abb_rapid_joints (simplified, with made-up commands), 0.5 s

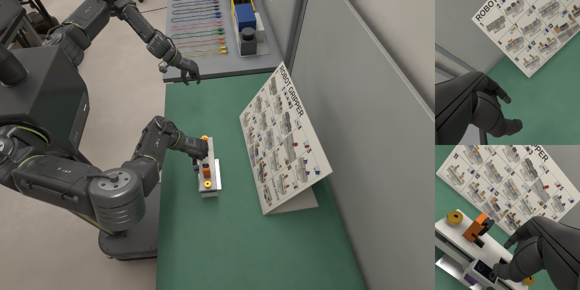R joints 99 29 -120 120 42 -71 106, 478 -63 164, 2 -1 -100, 100 1 2, 17, tips 13 19 104, 12 60 106, 5 37 62, -9 34 55, -18 32 50. L joints 108 74 -123 129 48 -57 71, 466 275 201, 0 0 -100, -100 -1 0, 18, tips 13 -18 105, 13 -61 106, 5 -37 62, -8 -34 55, -18 -33 50. Torso joints 801. Base. Camera 561 -533 912, -2 56 -83, 100 -7 -7
T_ROB_R: MoveAbsJ [98.7,28.8,-119.7,120.4,42.4,-71.0,106.5], v10, fine, tool0;
T_ROB_R: g_MoveTo 17.0;
T_ROB_R: Set_thumb [13.1,18.9,104.4];
T_ROB_R: Set_index [12.5,60.4,105.6];
T_ROB_R: Set_middle [5.4,36.7,61.9];
T_ROB_R: Set_ring [-8.6,34.3,55.2];
T_ROB_R: Set_little [-18.1,32.5,50.2];
T_ROB_L: MoveAbsJ [107.7,73.6,-122.9,128.8,47.6,-56.8,70.7], v10, fine, tool0;
T_ROB_L: g_MoveTo 18.4;
T_ROB_L: Set_thumb [12.6,-17.9,104.7];
T_ROB_L: Set_index [12.7,-61.1,105.7];
T_ROB_L: Set_middle [5.1,-36.7,62.2];
T_ROB_L: Set_ring [-8.1,-33.7,55.3];
T_ROB_L: Set_little [-17.9,-32.9,49.8];
Set_torso [801.0];
Set_base [0.0,0.0,0.0];

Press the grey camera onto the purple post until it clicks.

T_ROB_R: MoveAbsJ [104.5,31.9,-117.4,123.5,48.9,-71.6,102.7], v100, fine, tool0;
T_ROB_R: g_MoveTo 17.5;
T_ROB_R: Set_thumb [13.0,18.9,104.4];
T_ROB_R: Set_index [12.3,60.1,105.5];
T_ROB_R: Set_middle [5.4,36.8,62.1];
T_ROB_R: Set_ring [-8.7,34.4,54.6];
T_ROB_R: Set_little [-17.9,32.4,50.2];
T_ROB_L: MoveAbsJ [107.7,73.6,-122.9,128.7,47.7,-56.8,70.7], v10, fine, tool0;
T_ROB_L: Set_thumb [12.7,-18.5,104.8];
T_ROB_L: Set_index [12.6,-60.9,105.6];
T_ROB_L: Set_middle [5.1,-36.8,62.4];
T_ROB_L: Set_ring [-8.2,-33.8,54.5];
T_ROB_L: Set_little [-17.7,-32.9,49.8];
Set_base [0.1,0.1,0.0];
